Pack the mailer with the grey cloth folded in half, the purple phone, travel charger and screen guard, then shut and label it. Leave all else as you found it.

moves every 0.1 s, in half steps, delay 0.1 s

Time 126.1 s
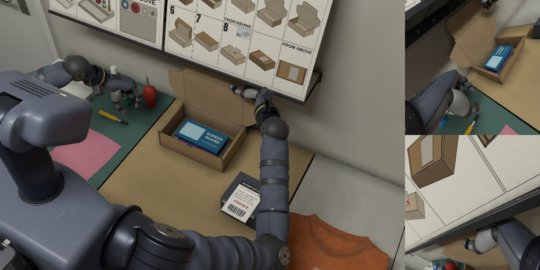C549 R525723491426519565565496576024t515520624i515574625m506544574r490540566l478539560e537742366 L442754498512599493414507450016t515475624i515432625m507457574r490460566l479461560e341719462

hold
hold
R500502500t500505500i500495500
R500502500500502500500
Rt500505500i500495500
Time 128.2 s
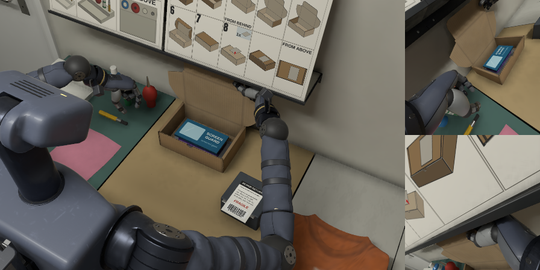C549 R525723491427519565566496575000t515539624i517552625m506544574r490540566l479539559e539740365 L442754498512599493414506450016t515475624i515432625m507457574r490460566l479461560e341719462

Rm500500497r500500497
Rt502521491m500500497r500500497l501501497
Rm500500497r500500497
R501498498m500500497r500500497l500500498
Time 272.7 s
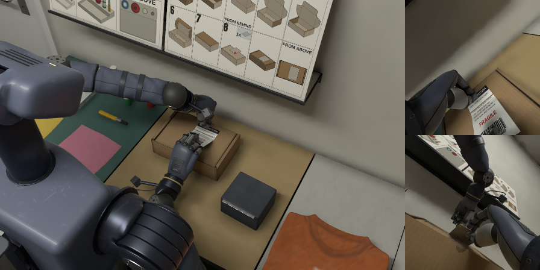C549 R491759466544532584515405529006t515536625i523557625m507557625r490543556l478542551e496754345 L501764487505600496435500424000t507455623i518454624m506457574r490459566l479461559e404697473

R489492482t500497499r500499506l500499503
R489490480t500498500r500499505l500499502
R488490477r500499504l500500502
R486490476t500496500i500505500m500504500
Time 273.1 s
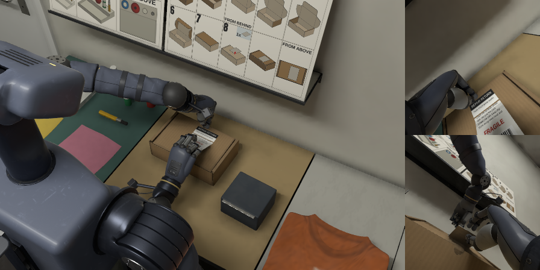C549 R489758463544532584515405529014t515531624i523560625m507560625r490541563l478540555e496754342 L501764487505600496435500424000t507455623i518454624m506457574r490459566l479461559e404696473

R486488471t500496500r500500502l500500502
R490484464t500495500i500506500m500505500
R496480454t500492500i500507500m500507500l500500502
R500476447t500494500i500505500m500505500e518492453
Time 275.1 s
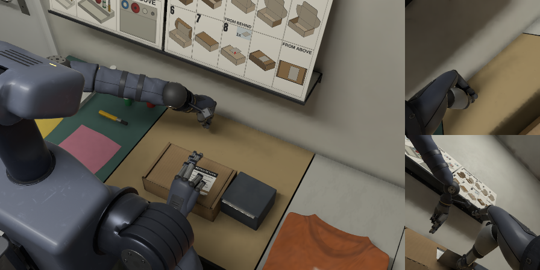C549 R492748429544532584515405529096t515481620i523605625m507606626r490540566l479539560e506746311 L501764487505600496435500424000t507455623i518454624m506457574r490459566l479461559e404697473

Rt502508503
Rt501507502
R500500500
Rt500504501
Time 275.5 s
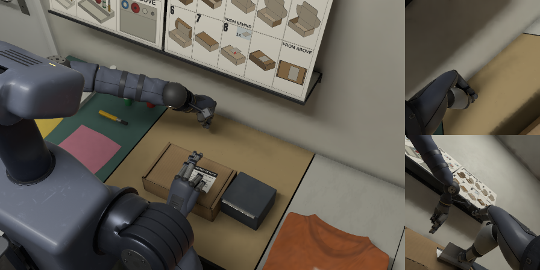C549 R492748429544532584515405528096t516491623i523605625m507606626r490540566l479539560e506746311 L501764487505600496435500424000t507455623i518454624m506457574r490459566l479461559e404697473

Rt500502500
Rt500500499
Rt500498499
hold
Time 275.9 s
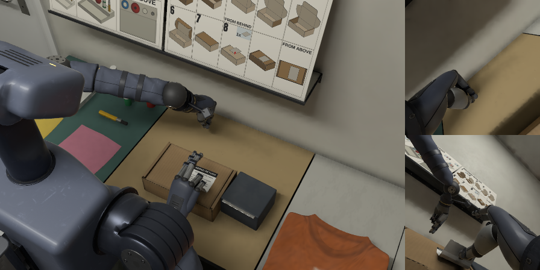C549 R492748429544532584515405529096t516494624i523605625m507606626r490540566l479539560e506746311 L501764487505600496435500424000t507455623i518454624m506457574r490459566l479461559e404697473

hold
hold
hold
hold
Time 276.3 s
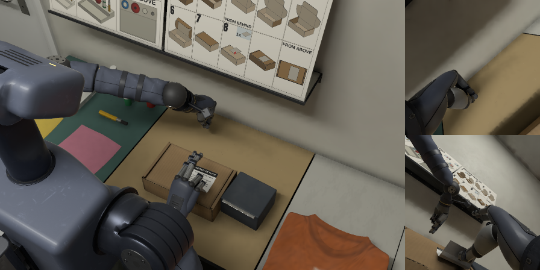C549 R492748429544532584515405528096t516492623i523605625m507606626r490540566l479539560e506746311 L501764487505600496435500424000t507455623i518454624m506457574r490459566l479461559e404697473

hold
hold
hold
hold
hold
hold
hold
hold
hold
hold
hold
hold
hold
hold
hold
hold
Rt499500500
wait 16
Rt500500499
hold
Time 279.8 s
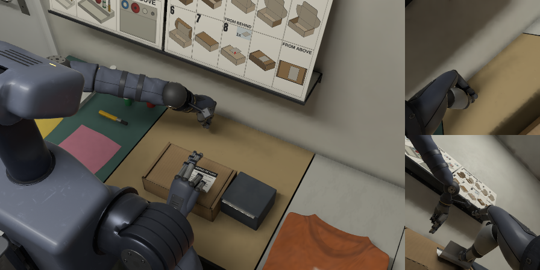C549 R492748429544532584515405528096t516492623i523605625m507606626r490540566l479539560e505746311 L501764487505600496435500424000t507455623i518454624m506457574r490459566l479461559e404697473

hold
Rt500499500
hold
hold
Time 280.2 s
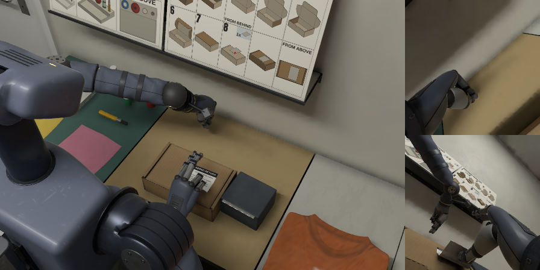C549 R492748429544532584515405528096t516492622i523605625m507606626r490540566l479539560e505746311 L501764487505600496435500424000t507455623i518454624m506457574r490459566l479461559e404697473

hold
hold
hold
hold
hold
hold
hold
hold
Rt501500500
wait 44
L495492497499506497500
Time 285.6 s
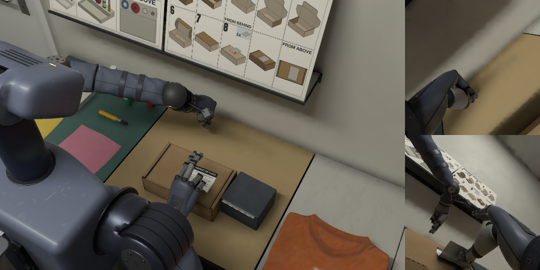C549 R492748429544532584515405529096t516492623i523605625m507606626r490540566l479539560e506746311 L501764487505600496435500424000t507455623i518454624m506457574r490459566l479461559e404697473

L489482491500514496500
L480472486503522495500
L477468480504526493500
L478476478503528490500
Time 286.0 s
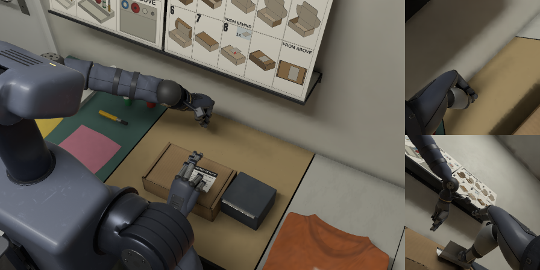C549 R492748429544532584515405528096t516492623i523605625m507606626r490540566l479539560e506746311 L499761485508600496428503430000t507455623i518454624m506457574r490459566l479461559e399695475

L478484478503530490500
L476492477504530493500
L476496474504528493500
L475500472502528492500e463490504
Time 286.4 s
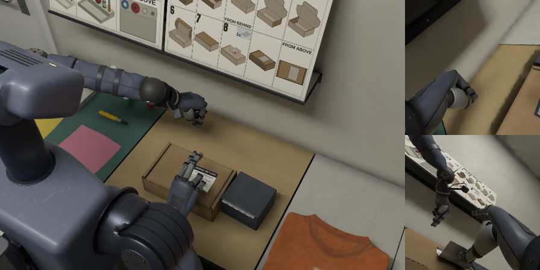C549 R492748429544532584515405529096t516492623i523605625m507606626r490540566l479539560e506746311 L494757480513599497415510448000t507455623i518454624m506457574r490459566l479461559e389693477

L475500472502530492500e463486504
L476498470503530490500e466486503
L475500467502528492500e467490502
L474500469502528492500e474488501
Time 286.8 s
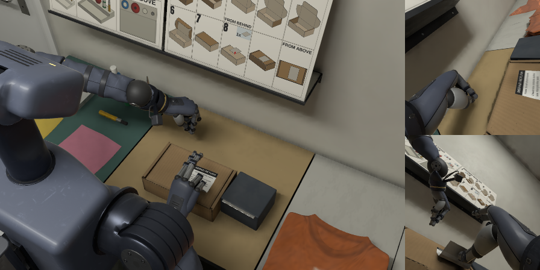C549 R492748429544532584515405528096t516492623i523605625m507606626r490540566l479539560e506746311 L489756474519598496407517469000t507455623i518454624m506457574r490459566l479461559e380691478

L476500470503528490500
L477500468504530493500
L477500468504530493500
L479500469502530492500
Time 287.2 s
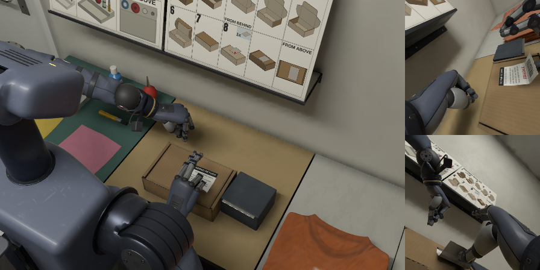C549 R492748429544532584515405529096t516492623i523605625m507606626r490540566l479539560e506746311 L484756466524597495403523491000t507455623i518454624m506457574r490459566l479461559e375687478

L479502469502528492500
L481502473504526493500
L484504472503524495500
L488510472501520494500
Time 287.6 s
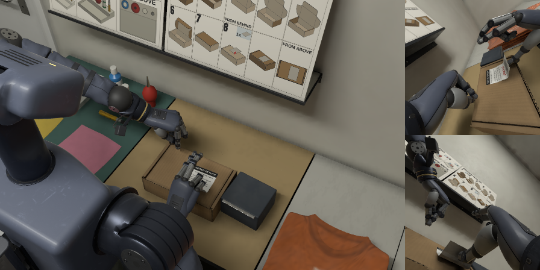C549 R492748429544532584515405528096t516492623i523605625m507606626r490540566l479539560e506746311 L479757460529595492405529513000t507455623i518454624m506457574r490459566l479461559e376677479

L489518471500516496500
L491524472502516497500
L495528472502516497500
L498524476502512497500
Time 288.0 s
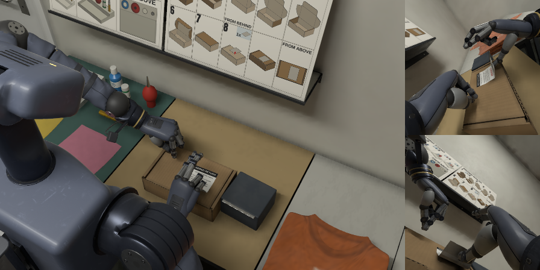C549 R492748429544532584515405528096t516492623i523605625m507606626r490540566l479539560e506746311 L477760453531594489409533526000t507455623i518454624m506457574r490459566l479461559e380673480

L498518483501508498500
L499508490
L499502497500502500500
L500500500
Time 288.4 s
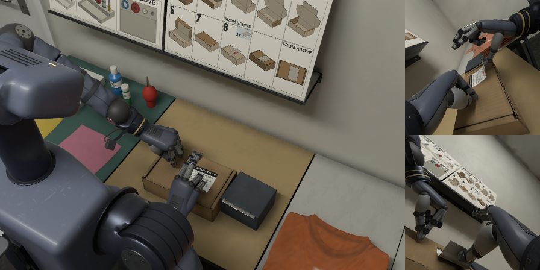C549 R492748429544532584515405529096t516492623i523605625m507606626r490540566l479539560e506746311 L477764450532594488412534532000t507455623i518454624m506457574r490459566l479461559e383676480

hold
hold
Rt501500500
hold
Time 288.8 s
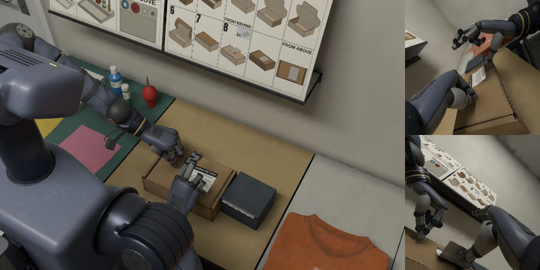C549 R492748429544532584515405529096t516492623i523605625m507606626r490540566l479539560e506746311 L477764450532594488412534533000t507455623i518454624m506457574r490459566l479461559e383675480

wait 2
L500502500
L500506500
L500506500
L500504500
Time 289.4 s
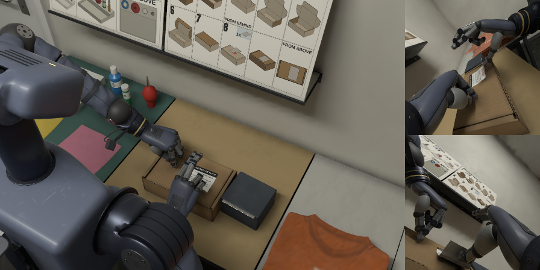C549 R492748429544532584515405529096t516492622i523605625m507606626r490540566l479539560e506746311 L477765450532594488412534533000t507455623i518454624m506457574r490459566l479461559e383676480

L500506500
hold
hold
L500504500
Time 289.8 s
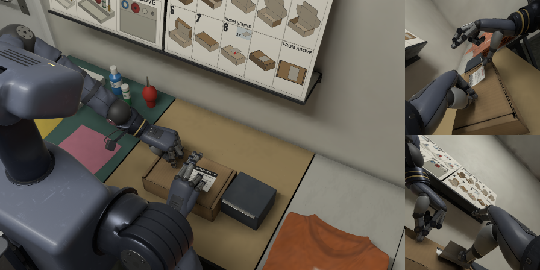C549 R492748429544532584515405528096t516492622i523605625m507606626r490540566l479539560e506746311 L477765450532594488412534533000t507454623i518454624m506457574r490459566l479461559e383676480

hold
hold
hold
L500506500
hold
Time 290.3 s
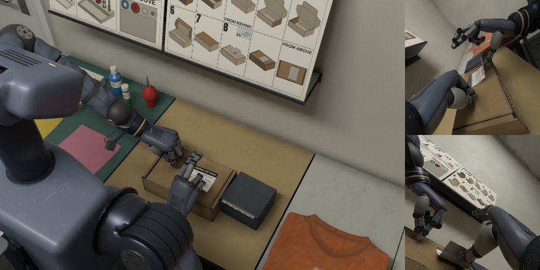C549 R492748429544532584515405529096t516492622i523605625m507606626r490540566l479539560e506746311 L477765450532594488412534533000t508454623i518454624m506457574r490459566l479461559e383676480

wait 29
Rt502500500
hold
hold
hold
hold
hold
hold
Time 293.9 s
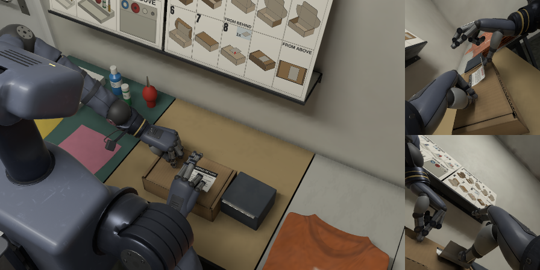C549 R492748429544532584515405529096t516492622i523605625m507606626r490540566l479539560e506746311 L477765450532594488412534533000t508454623i518453624m506457574r490459566l479461559e383676480

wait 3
Rt500505503i500497501m499498500
Rt499507503i500495501m499496500
Rt499505501i500493500m500493499
R500502500t499499500i500493500m500495500
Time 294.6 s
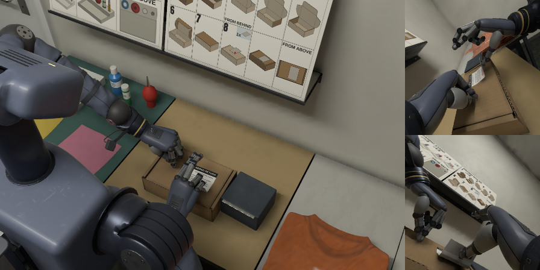C549 R492748429544532584515405529089t516497625i523599626m506603625r490540566l479539560e506746311 L477765450532594488412534533000t508454623i518453624m506457574r490459566l479461559e383676480

R501504498t499502500i500503499m500501500r500500499l500501499
R501508498t500506501i500505500m500501501r500500497l500500498
R500510500t499505501l501500497
R500510500t499505500i500498501m500497500r500500497l501500497
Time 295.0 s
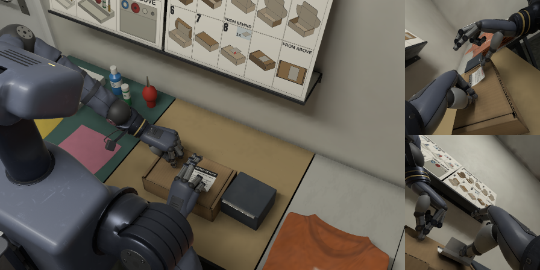C549 R492749428544532584515405528085t516501626i523601626m506601626r490540564l479539558e505746311 L477765450532594488412534533000t508454623i518453624m506457574r490459566l479461559e383676480

R500510500m500498500r500500497
R500510500r500500497l500500498
R500512500i500499500m500499500l500501498
R500512500t500502500i500498500r499501498
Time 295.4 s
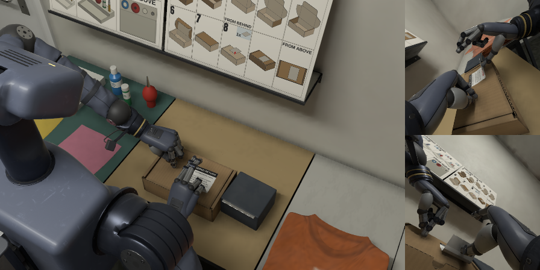C549 R492751428544532584515405528079t515504625i523599627m506599626r491540560l479539555e505746311 L477765450532594488412534533000t508454623i518453624m506457574r490459566l479461559e383676480

R500510500t500501500m500499500l500501499
R501514498t500502500i500499500m500498500l500501499
R499518497t500502500i500499500m500498500r500501499e504500505
R500516500t500501500i500498500m500497500
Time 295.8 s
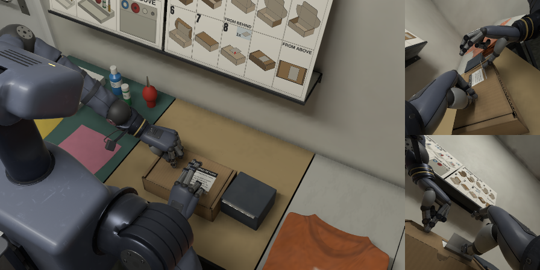C549 R492754428544532584515405528073t516509625i523597627m506597626r490541559l479541553e505746311 L477765450532594488412534533000t508454623i518453624m506457574r490459566l479461559e383676480

Rt500499500i500497500m500497500r500501499
Rt500499499i500497499m500497499
Ri500497499m500497499
Rt500499500m500497500
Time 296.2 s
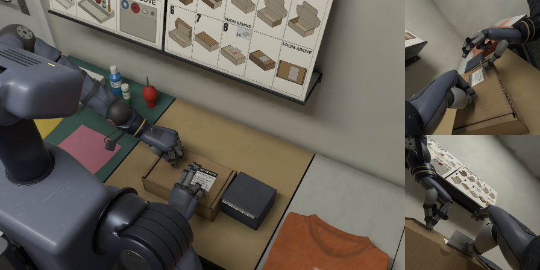C549 R492755428544532584515405528064t515513625i523592626m506593625r490542558l479541553e505746312 L477765450532594488412534533000t508454623i518453624m506457574r490459566l479461559e383676480

Rt500502500i500496500m500495500
Rt500503500i500495500m500495500
R500500500t500504499i500495500m500496500
Rt500505499i500496500m500496500
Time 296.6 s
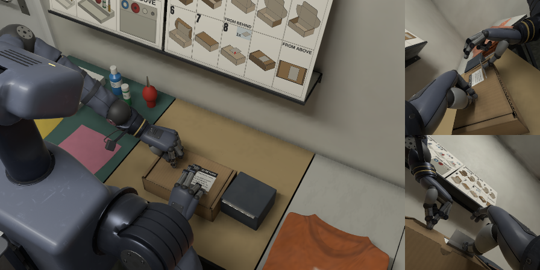C549 R492756428544532584515405529058t515514625i523587626m506588625r490542558l479541553e505746312 L477765450532594488412534533000t508454623i518453624m506457574r490459566l479461559e383676480

Rt500505499i500496500m500496500
Rt500504500i500496500m500496500
Rt500504500i500496500m500496500
Rt500504500i500496500m500496500
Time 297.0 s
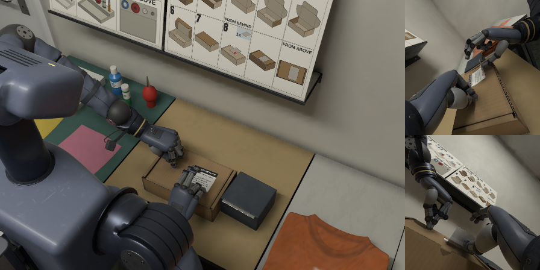C549 R492755428544532584515405528047t515520624i523582626m506583625r490542558l479541553e505746312 L477765450532594488412534533000t508454623i518453624m506457574r490459566l479461559e383676480

Rt500504500i500496500m500496500
Rt500504500i500496500m500496500
Rt500504499i500496499m500496499
Rt500504499i500496499m500496499
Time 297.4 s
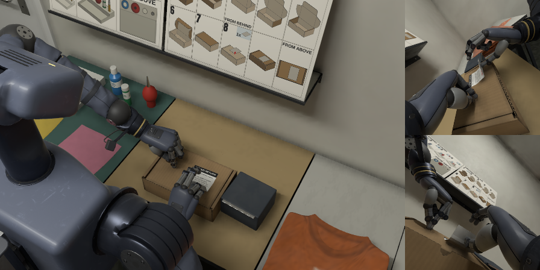C549 R491755428544532584515405528037t515525624i523577626m506578625r490542558l479541553e505746312 L477765450532594488412534533000t508454623i518453624m506457574r490459566l479461559e383676480

Rt500503500m500497500
Rt500502500i500498500
Rt500502500i500498500m500498500
Rt500503500i500498500m500498500
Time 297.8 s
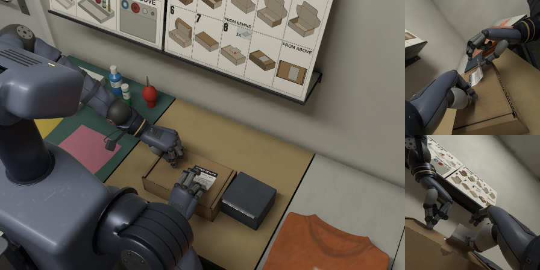C549 R491755428544532584515405528030t515529623i523573625m506574625r490542558l479541553e505746312 L477765450532594488412534533000t508454623i518453624m506457574r490459566l479461559e383676480

Ri500498500m500498500
Rt500502500i500498500m500498500
Rt500502500i500498500m500497500
Rt500502500i500498500
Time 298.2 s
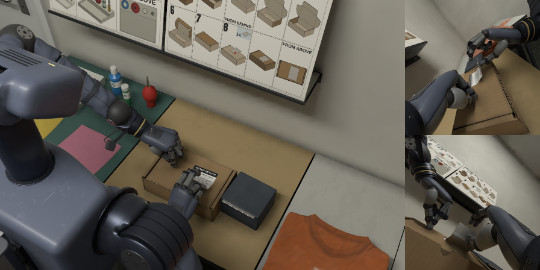C549 R492755428544532584515405528025t515532623i523571625m506572625r490542558l479541553e505746312 L477765450532594488412534533000t508454623i518453624m506457574r490459566l479461559e383676480

Rt500502500i500498500m500498500
Rt500502500i500498500m500498500
Rt500502500i500498500
Rt500502500i500498500m500498500
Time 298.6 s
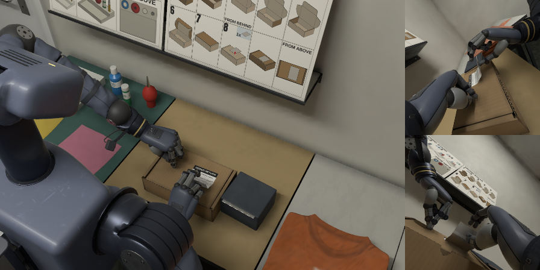C549 R492755428544532584515405528019t515534623i523568625m506569625r490542558l479541553e505746312 L477765450532594488412534533000t508454623i518453624m506457574r490459566l479461559e383676480

Rt500502500i500498500m500498500
Rt500502500i500498500m500498500
Rt500502500i500498500m500498500
Rt500502499i500498500m500498500
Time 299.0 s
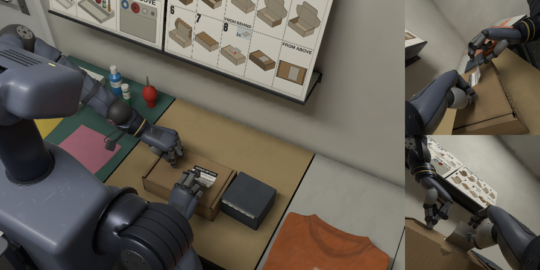C549 R492755428544532584515405528014t515537623i523566625m506566625r490542558l479541553e505746312 L477765450532594488412534533000t508454623i518453624m506457574r490459566l479461559e383676480

Rt500502499i500498500m500498500
hold
Rt500501500
Rt500501500i500499500m500499500
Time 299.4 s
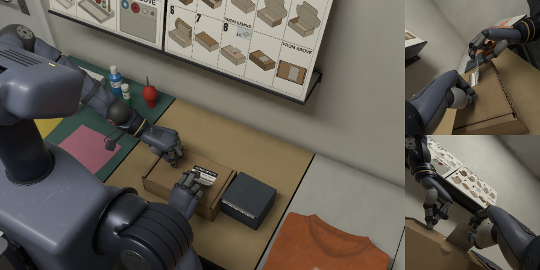C549 R492756428544532584515405528011t515538622i523564625m506564625r490542558l479541553e505746312 L477765450532594488412534533000t508454623i518453624m506457574r490459566l479461559e383676480

hold
Rt500502500
Ri500499500m500499500
hold
